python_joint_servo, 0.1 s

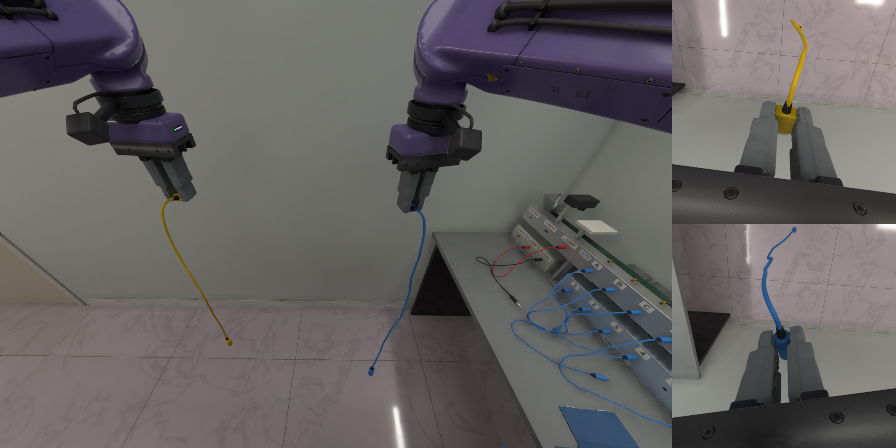R joints 162 17 41 82 12 -113 59, 459 -126 581, 4 1 -100, -24 97 0, 13. L joints 168 23 22 80 13 -117 48, 477 273 591, 3 0 -100, 11 99 1, 17. Torso joints 838. Base. Head 0 38. Camera 135 0 787, 79 0 -62, 0 -100 0
right.servo_j([2.833, 0.298, 0.718, 1.435, 0.212, -1.974, 1.030])
right.gripper.move(0.013)
left.servo_j([2.940, 0.398, 0.380, 1.392, 0.224, -2.034, 0.839])
left.gripper.move(0.017)
torso.move(0.838)
base.move(0.000, 0.000, 0.000)
head.move(0.000, 0.665)

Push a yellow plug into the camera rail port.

right.servo_j([2.805, 0.285, 0.715, 1.404, 0.212, -1.980, 1.021])
right.gripper.move(0.000)
left.servo_j([2.905, 0.387, 0.383, 1.358, 0.228, -2.038, 0.832])
left.gripper.move(0.000)
base.move(0.022, 0.000, 0.000)
head.move(-0.001, 0.664)
